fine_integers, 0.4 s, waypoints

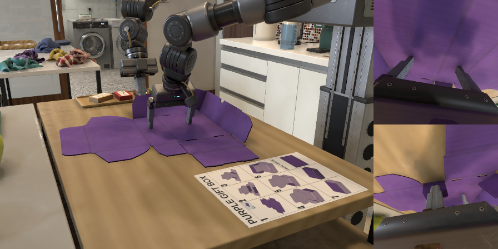R 627 -137 58, 2 42 -91, -100 0 -2, 0. L 589 -1 17, -3 -38 -93, 100 -7 0, 105. Base. Camera 939 903 351, -38 -86 -33, -91 41 0
62709,-13674,5780,-19805,19678,4083,0,58932,-149,1744,20851,19433,-4098,10470,0,0,0

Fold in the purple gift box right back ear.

63196,-7459,4198,-21900,17671,3193,0,58680,-49,430,20891,19623,-4280,10468,-1,0,0
